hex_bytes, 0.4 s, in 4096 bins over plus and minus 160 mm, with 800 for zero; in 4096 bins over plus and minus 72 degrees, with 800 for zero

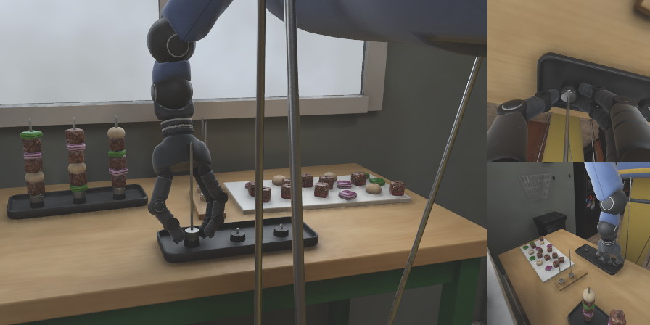R -90 375 911, 17 93 -33, 88 1 47, 33, tips 0 -29 176, 15 27 178, -15 28 178. Camera 414, 0 26 97, 100 -2 0

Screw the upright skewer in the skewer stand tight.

8027E87FF6727FF41CD498008348038007BB7FE8007C77FE
